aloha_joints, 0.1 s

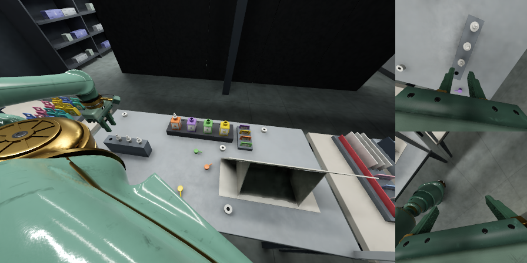R joints 109 13 67 106 23 131 8, 199 -584 439, 0 0 -100, 0 -100 0, 110. L joints 82 120 -98 106 115 -84 -44, 174 620 199, 0 -1 -100, -81 -59 1, 32. Torso joints 400. Base. Head 39 49. Camera 105 49 635, 51 42 -75, 63 -77 0
[1.438, 2.090, -1.716, 1.855, 2.008, -1.465, -0.761, 0.29, 1.907, 0.228, 1.174, 1.844, 0.396, 2.281, 0.148, 1.00, 0.400, 0.000, 0.000, 0.000, 0.686, 0.851]

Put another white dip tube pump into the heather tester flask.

[1.439, 2.085, -1.740, 1.849, 1.990, -1.437, -0.771, 0.29, 1.907, 0.229, 1.174, 1.843, 0.397, 2.281, 0.147, 1.00, 0.400, 0.000, 0.000, 0.000, 0.685, 0.850]
